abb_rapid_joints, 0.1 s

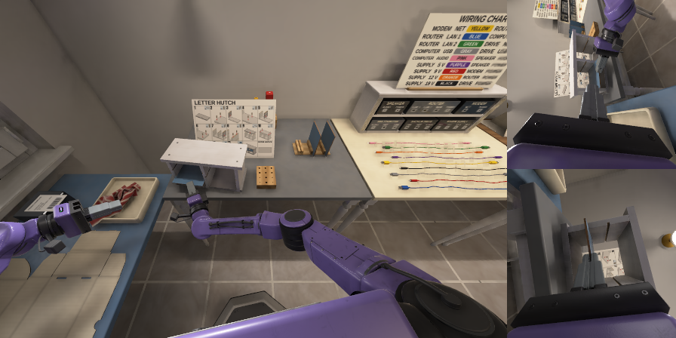R joints 54 -10 82 56 -62 69 5, 609 180 63, 96 29 0, 0 0 100, 3. L joints 132 105 38 103 -11 -64 19, 474 369 179, 48 -82 -31, -15 27 -95, 0. Torso joints 744. Base. Head -10 48. Camera 128 -13 659, 66 -12 -74, -17 -98 0
T_ROB_R: MoveAbsJ [54.1,-9.5,81.7,55.5,-61.7,68.7,5.1], vmax, fine, tool0;
T_ROB_R: g_MoveTo 2.8;
T_ROB_L: MoveAbsJ [131.5,105.0,37.6,102.9,-10.8,-64.3,18.7], vmax, fine, tool0;
T_ROB_L: g_MoveTo 0.0;
Set_torso [744.3];
Set_base [0.0,0.0,0.0];
Set_head [-10.1,48.1];

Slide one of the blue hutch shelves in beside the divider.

T_ROB_R: MoveAbsJ [54.5,-9.6,81.6,54.6,-61.9,68.0,6.3], vmax, fine, tool0;
T_ROB_R: g_MoveTo 0.0;
T_ROB_L: MoveAbsJ [131.5,105.1,37.7,102.9,-10.8,-64.3,18.8], vmax, fine, tool0;
T_ROB_L: g_MoveTo 0.4;
Set_base [-0.1,0.0,0.0];
